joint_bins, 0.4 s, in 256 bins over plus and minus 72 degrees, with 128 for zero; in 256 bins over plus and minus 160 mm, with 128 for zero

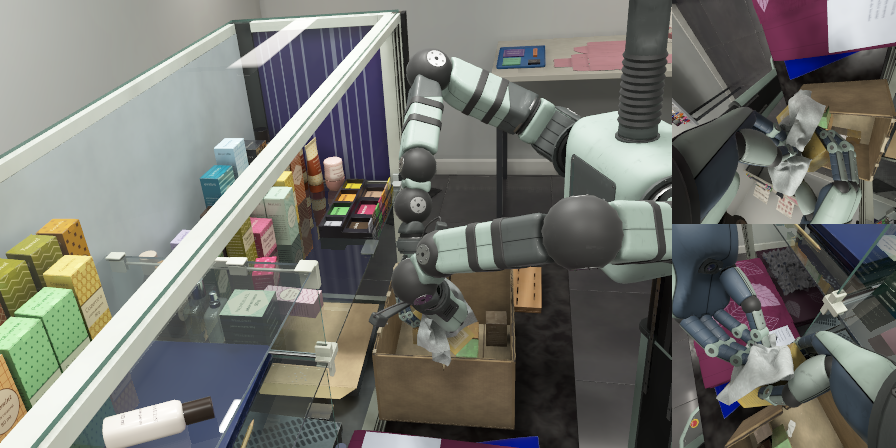R joints 126 25 45 117 25 -8 4, 417 -22 351, -47 39 -79, 88 19 -43, 46, tips 13 9 105, 17 68 105, 3 68 105, -10 68 102. L joints 118 25 52 99 28 -54 116, 420 10 380, -6 -90 -44, 66 -37 66, 0, tips 11 -35 104, 18 -43 106, 3 -41 106, -10 -38 102. Torso joints 825. Base. Camera 702 966 1093, -11 -88 -46, -98 19 -11

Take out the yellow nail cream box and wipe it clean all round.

128 128 128 128 128 128 128 99 128 128 128 128 128 128 128 128 128 128 128 128 126 126 129 127 127 129 128 0 128 128 128 128 128 128 128 128 128 128 128 128 128 128 128 128
